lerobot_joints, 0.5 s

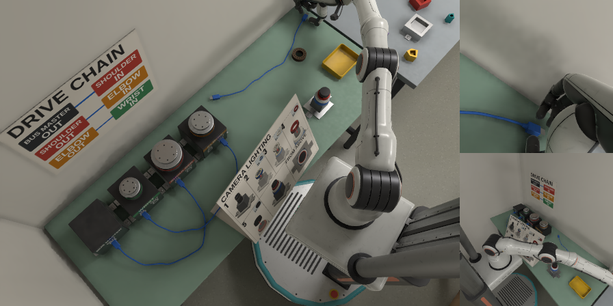R joints 63 77 36 36 60 -99, 584 -653 9, 18 3 -98, 98 -13 17, 19, tips 23 37 156, 25 93 157, 9 62 105, -14 57 93, -30 55 84. Torso joints 587. Base. Camera 233 398 1245, 20 -27 -94, -82 -57 -1
{"j1.pos": 62.5, "j2.pos": 77.0, "j3.pos": 36.1, "j4.pos": 36.4, "j5.pos": 60.2, "j6.pos": -99.0, "grip.pos": 14, "thumb_x.pos": 23.5, "thumb_y.pos": 37.2, "thumb_z.pos": 155.7, "index_x.pos": 24.7, "index_y.pos": 93.4, "index_z.pos": 156.5, "middle_x.pos": 9.3, "middle_y.pos": 62.0, "middle_z.pos": 105.1, "ring_x.pos": -14.2, "ring_y.pos": 57.0, "ring_z.pos": 93.3, "little_x.pos": -30.3, "little_y.pos": 55.4, "little_z.pos": 84.4, "t1.pos": 587.1, "forward.pos": 0.0, "left.pos": 0.0, "turn_left.pos": 0.0}

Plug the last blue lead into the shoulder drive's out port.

{"j1.pos": 63.5, "j2.pos": 58.8, "j3.pos": 63.1, "j4.pos": 44.2, "j5.pos": 55.6, "j6.pos": -102.6, "grip.pos": 12, "thumb_x.pos": 24.0, "thumb_y.pos": 39.7, "thumb_z.pos": 155.2, "index_x.pos": 25.0, "index_y.pos": 93.8, "index_z.pos": 156.3, "middle_x.pos": 9.3, "middle_y.pos": 62.1, "middle_z.pos": 104.5, "ring_x.pos": -14.2, "ring_y.pos": 57.1, "ring_z.pos": 93.5, "little_x.pos": -30.0, "little_y.pos": 55.5, "little_z.pos": 83.8, "t1.pos": 587.2, "forward.pos": 0.0, "left.pos": -0.1, "turn_left.pos": 0.0}
